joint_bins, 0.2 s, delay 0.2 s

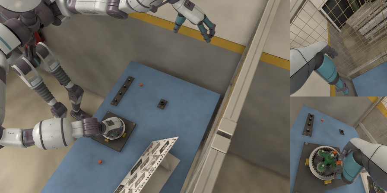R joints 94 51 -80 98 94 -52 -27, 731 -154 75, 1 1 -100, 39 92 1, 4, tips 25 40 134, 27 73 136, 9 56 79. L joints 127 8 -35 42 22 -100 15, 951 188 669, 7 17 -98, -98 -15 -10, 119, tips 21 14 152, 30 -130 154, 6 -130 154. Torso joints 482. Camera 1253 -597 1458, -31 45 -84, 83 56 -1

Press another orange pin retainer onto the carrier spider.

127 128 128 127 128 129 127 0 128 128 128 128 128 128 128 128 128 128 128 128 128 128 128 128 255 128 128 128 128 128 128 128 128 128 128
